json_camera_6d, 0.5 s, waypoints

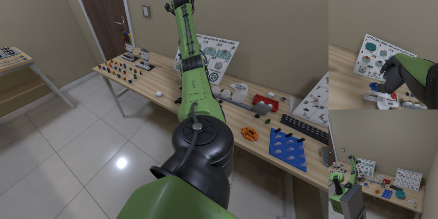R 117 -405 671, -11 55 83, 72 -53 45, 33, tips 15 23 125, 24 71 126, 6 71 126, -10 40 66. Base. Head -58 50. Camera 535, 0 -64 -77
{"arm": {"position": [0.117, -0.405, 0.671], "rotation": [-0.685, -0.644, 0.341, 0.721, -0.531, 0.446], "gripper": 0.033, "thumb": [0.015, 0.023, 0.125], "index": [0.024, 0.071, 0.126], "middle": [0.006, 0.071, 0.126], "ring": [-0.010, 0.040, 0.066]}, "base": [0.000, 0.000, 0.000], "head": [-1.011, 0.873]}

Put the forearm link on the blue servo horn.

{"arm": {"position": [0.117, -0.413, 0.660], "rotation": [-0.682, -0.661, 0.312, 0.720, -0.534, 0.443], "gripper": 0.033, "thumb": [0.015, 0.023, 0.125], "index": [0.024, 0.071, 0.126], "middle": [0.006, 0.071, 0.126], "ring": [-0.010, 0.040, 0.066]}, "base": [0.000, 0.000, 0.000], "head": [-1.011, 0.873]}
